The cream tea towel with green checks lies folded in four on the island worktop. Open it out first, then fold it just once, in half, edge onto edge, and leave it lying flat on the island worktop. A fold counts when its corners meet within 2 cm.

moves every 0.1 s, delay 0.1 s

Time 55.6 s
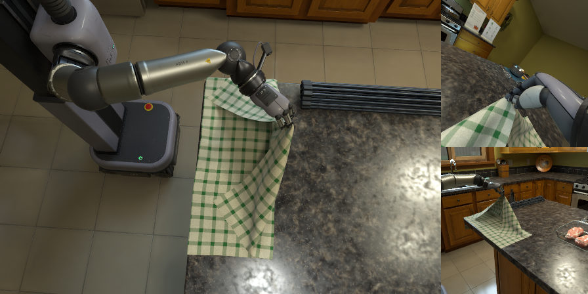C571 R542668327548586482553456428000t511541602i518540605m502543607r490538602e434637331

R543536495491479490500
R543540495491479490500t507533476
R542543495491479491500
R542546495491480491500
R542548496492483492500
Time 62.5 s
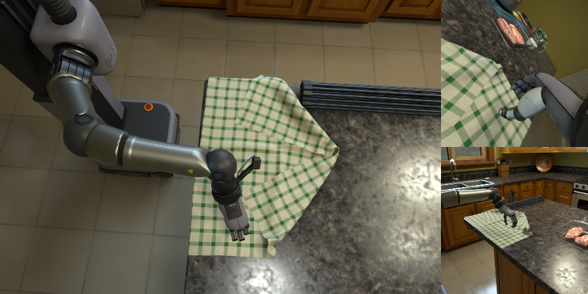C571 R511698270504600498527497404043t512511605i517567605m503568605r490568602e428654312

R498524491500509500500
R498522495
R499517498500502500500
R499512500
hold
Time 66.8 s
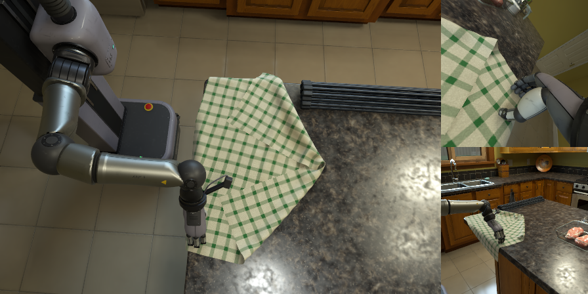C571 R487711267504600497498497400044t512511604i517567605m503568605r490568602e411657303

R501490502t500504500i500496500m500496500r500496500
R506483507499498500500t502516498i500492499m500495499r500494500
R513479515500494500500t504531492i500483497m500491498
R521480524500489500500t501500500i500499500m500499500r500499500
R528484531500485500500t500491502i500504501
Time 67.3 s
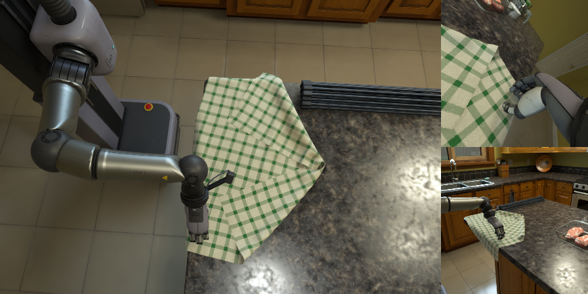C571 R489706270503600497502497400016t513530601i517556604m503561604r490563602e411655304

R531488535500483500500
R531492535500483500500
R526494529500486500500e513496507
R519496521500490500500
R510497513500494500500
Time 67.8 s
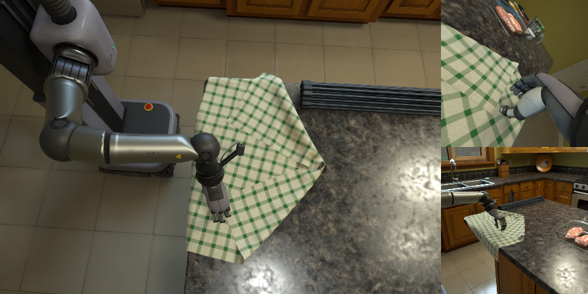C571 R501702283504600498524497403035t513516605i518563605m503564605r490564602e417651308

hold
R501499503
hold
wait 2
R501503500500499499500
R502507499500498499500
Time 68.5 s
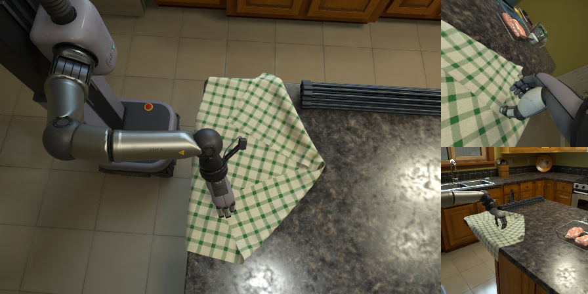C571 R503702285504600498527497404035t513515605i518563605m503564605r490564602e419650309

R503513499
R503517499
R503516500
R501513500
R500507501
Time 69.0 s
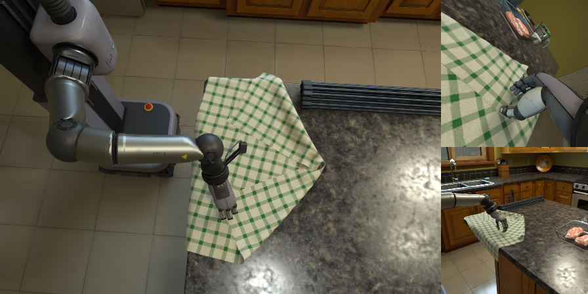C571 R505708284504600498529497404035t513515605i518563605m503564605r490564602e420652308

hold
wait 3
R500500501
R500502501
R500503501
R499503501
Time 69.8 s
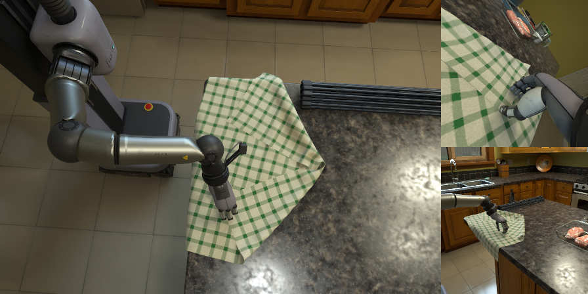C571 R505709284504600498529497404035t513515605i518563605m503564605r490564602e420652308

R499503501
R499503501
R500503501
R500503501
R500499501
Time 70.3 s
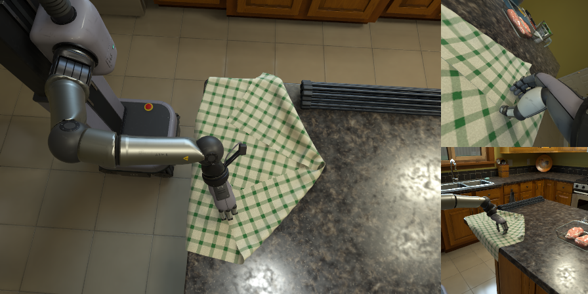C571 R505711284505600498529497404035t513515605i518563605m503564605r490564602e421653308

Rt500499500
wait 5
Rt500499500
R499500501t500501500i500498500m500499500r500499500
R500500500t501511498i500494499m500497499r500494500
R500500499t502527492i500485496m500492498
R501500498t504539483i499478493m500488496
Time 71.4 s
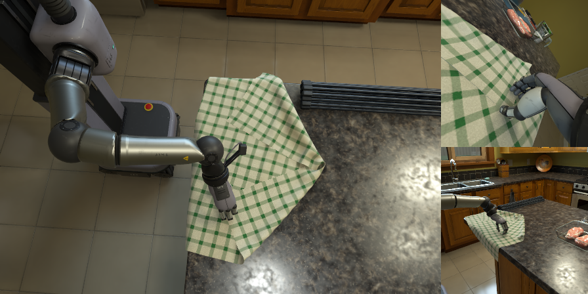C571 R505711284504600498529497404033t513517604i517561605m503563605r490562602e421653308

R501500497t504534483i499480493m500487497r500496500
R501499497t503521489i500486495m500490498r500495500
R501499497i500483494m500493499r500494500
R501500498t504518489i500481492m501493498r500494500
R501500498t504519488i498480491m501492497r500495500
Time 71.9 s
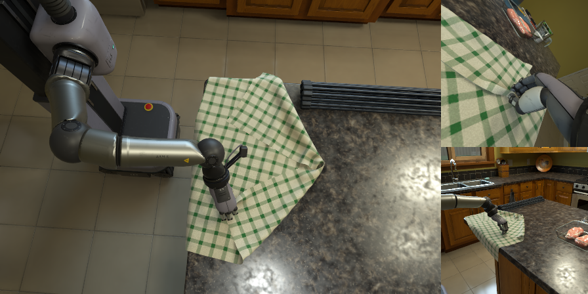C571 R505711282504600498529497404000t514542598i518551603m503551603r490554602e421653308

R500500497i500479491m501491497r500496500
R500501497t505520487m500491497r500497500
R500501497t504521487i497479491m500490497r500497500
R501500497i499478490
Rt505522486r500498500
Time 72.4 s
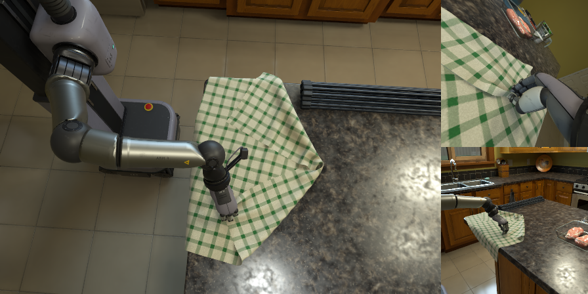C571 R506711281505600498529497404000t512542598i517550604m503549603r490548602e422653308

Rt505523485i499477489m500490496r500498500
hold
Ri498476489
R499501500m501489495r500499500
Rt505523484r500499500
Rt505524484i498476488r500498500
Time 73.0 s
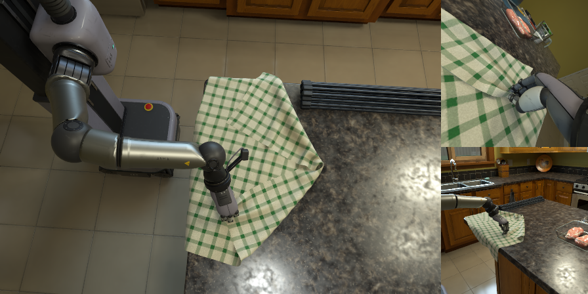C571 R506711280505600498529497404000t513543599i519550605m503549604r490545602e422653308

Rm501489495
R500499501
R501497500
R502493498m500488495
R504486497
R506477496
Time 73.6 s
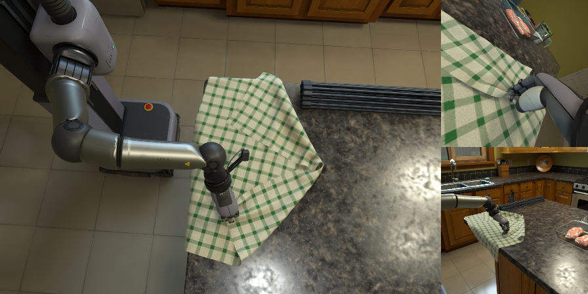C571 R506710280504600498529497404000t512543599i518550605m503549605r490543602e422653308

R506474495t506524483i498475487
R505477495
R504484497
R502491499t505525483
Rr500499500
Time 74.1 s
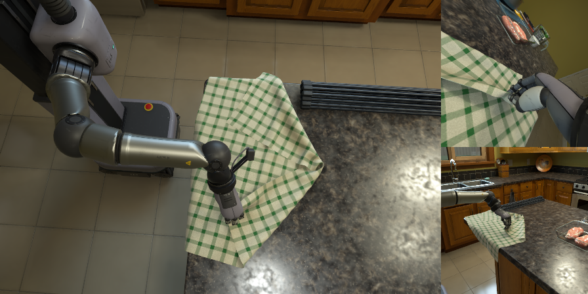C571 R508701278504600498529497404000t513543599i519549605m502548605r490543602e424651311

Rt505525483
Ri497475487m502488494
hold
hold
hold
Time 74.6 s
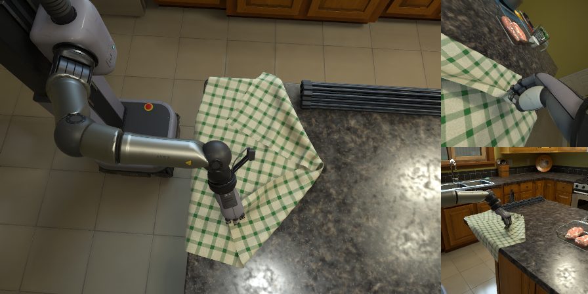C571 R509701278504600498529497404000t513543600i519550605m505548605r490542602e424651311

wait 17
R500498501
R502494498498499499500
R506488495496497497500
R512478490492494495500
R518469486489491492500
R523465483486489491500
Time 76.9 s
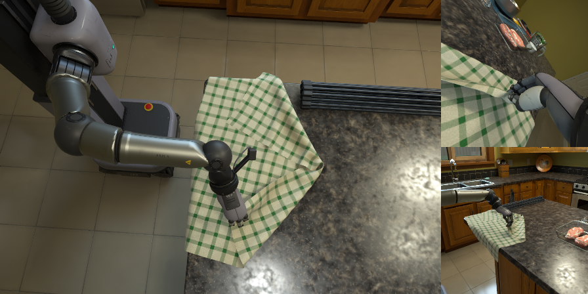C571 R511697275508599493533491406000t513543600i519550605m505548605r490542602e424650311

R525467480484488489500e503502500
R526479479484487489500
R525493478484487489500
R525506477484487488500
R525516476483487488500
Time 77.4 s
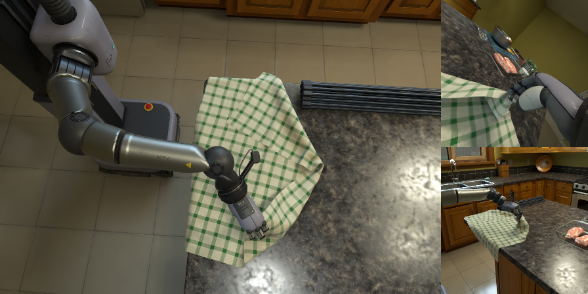C571 R523688266525593475545466418000t513544600i519550605m505548605r490542602e426651312

R525523476483487488500
R526527477483487488500
R526531477484487489500
R526533476484487489500t505525482
R526532474486489490500
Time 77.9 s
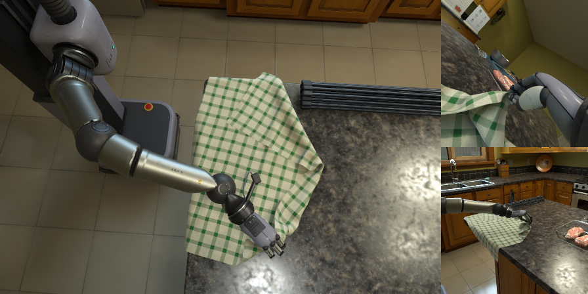C571 R534697255545580460550440438000t513543600i519549605m505548605r490542602e431660310

R526528473489491492500i497475487
R520522476493494495500
R512518480496497498500
R506509490497498498500
Re516534518
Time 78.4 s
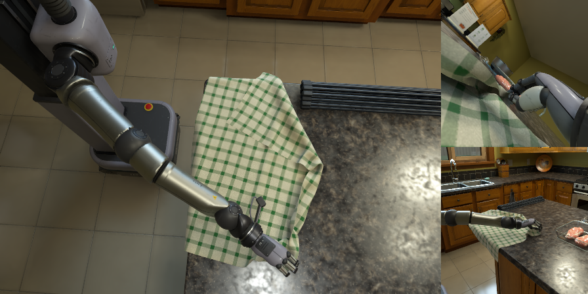C571 R543707244555571456551429451000t513543600i519549605m505548605r490542602e445681315

Re508517509
hold
hold
hold
hold
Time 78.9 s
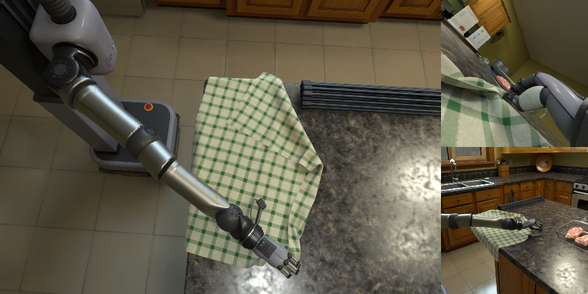C571 R544708244557569456551428453000t513543600i519549605m505548605r490542602e449689320

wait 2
Rt504521487i497479490m499490495r499502500
Rt502502498i498493497m498500498r499509501
Rt500480504i498509500m498511500r500518501
Rt500473505i499513500m499514500r500515500
Rt501470504i499515500m499514500
Rt500484502i500509500m500507500r500507499
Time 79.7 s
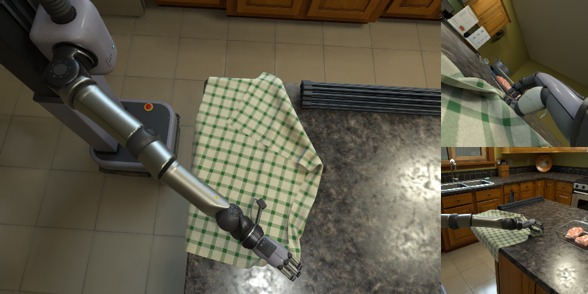C571 R544707244557569456551428453021t513525604i518558605m504559605r489558603e449689320

Rt500495500i500503500m500502500
Ri500499500
hold
Rt499498500
hold
Rt499497500
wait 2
R500492501t499497501e500498499
R498487500t500501501i500496500m500496500r500496500
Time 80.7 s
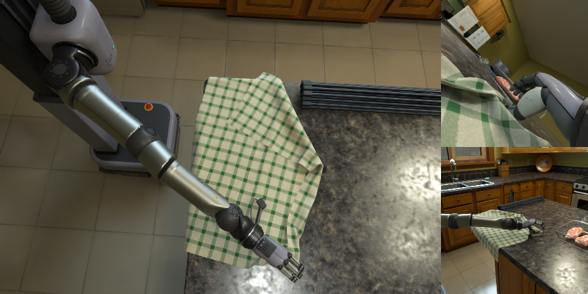C571 R544707244557569456551428453033t513517604i518562605m503563605r489563602e449689320

R497482502501501501500t500504500i500495500m500495500r500495500
R496477509501500501500t500506500i500495500m500495500
R495474514501499501500t500506500i500496500m500496500r500495500
R493473526501497503500t501508498i500496499m500498499r500494500
R489475538503495505500t500501500i500498500m500498500r500498500
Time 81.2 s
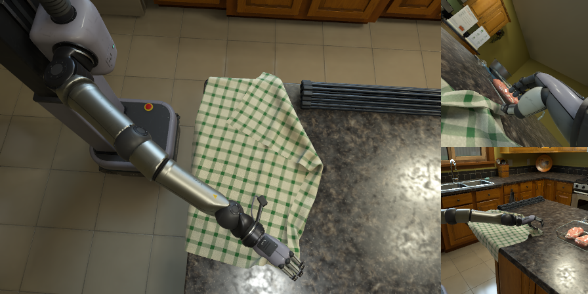C571 R544701245556570456551429452024t513520605i518557605m504558605r489558602e444677315

R485479548504494507500t501508498i500495499m500497499
R482483555505493508500t499498501i500501501m500499501
R482487556505493509500i500501500e467461496
R483488554505493509500t499497501
R486491544504494507500
